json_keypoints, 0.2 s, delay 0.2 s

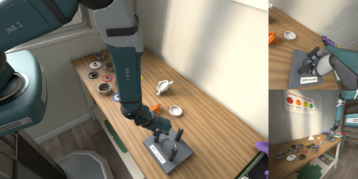R 499 -184 100, 0 0 -100, 91 -41 0, 0, tips 5 36 124, 26 58 126, 7 45 69. Camera 259 -436 718, 30 62 -72, 90 -43 0
{"arm": {"points": [498.9, -183.7, 219.7, 489.8, -179.9, 99.6, 508.4, -188.4, 99.7], "thumb": [5.5, 35.7, 123.6], "index": [26.5, 57.8, 126.3], "middle": [6.8, 44.5, 69.4]}}

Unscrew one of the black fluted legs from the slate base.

{"arm": {"points": [498.1, -182.6, 219.0, 485.6, -177.5, 99.0, 510.2, -188.6, 99.0], "thumb": [2.4, 29.3, 123.6], "index": [27.7, 60.8, 124.9], "middle": [6.8, 44.6, 68.6]}}
